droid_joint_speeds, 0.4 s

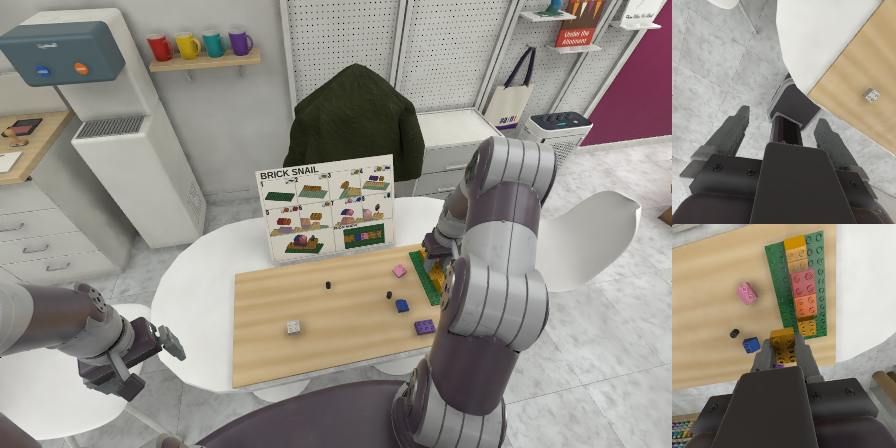R joints 32 33 20 97 1 30 -28, 397 -400 126, 0 1 -100, -9 -100 -1, 31. L joints 20 -9 22 135 0 32 -1, 265 262 238, 0 0 -100, 34 -94 0, 94. Torso joints 675. Base. Camera 17 -21 819, 64 -17 -75, -25 -97 0

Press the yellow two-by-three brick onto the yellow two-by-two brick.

[0.04, 0.24, 0.06, -0.20, -0.59, -0.04, 0.42, 0.77, 0.00, 0.00, 0.00, 0.00, 0.00, 0.00, 0.00, 0.00, 0.000, 0.000, 0.000, 0.000]
